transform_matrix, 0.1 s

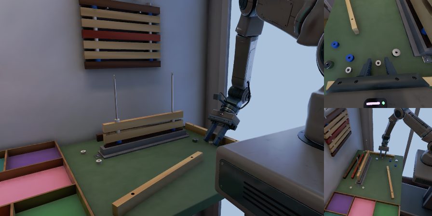R 502 -59 18, -7 67 -74, 99 10 0, 38. Base. Camera -103 461 315, 87 -45 -21, -46 -89 -1
matrix: -0.075 0.995 -0.072 0.502 0.736 0.103 0.669 -0.059 0.672 -0.003 -0.740 0.018; gripper: 0.038
base: 0.000 0.000 0.000

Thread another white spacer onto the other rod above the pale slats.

matrix: -0.075 0.995 -0.071 0.502 0.737 0.103 0.668 -0.059 0.672 -0.002 -0.741 0.016
